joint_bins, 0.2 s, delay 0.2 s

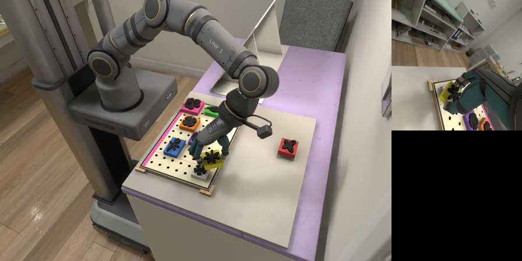R joints -11 48 -42 69 -2 91 120, 470 -185 86, 1 0 -100, -82 -57 -1, 39, tips 12 13 105, 18 64 105, 3 65 105. Torso joints 493. Camera 645 -577 608, -34 62 -70, 91 41 -7

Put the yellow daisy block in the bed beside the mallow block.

127 126 126 138 140 132 150 77 128 128 128 128 128 128 128 128 128 128
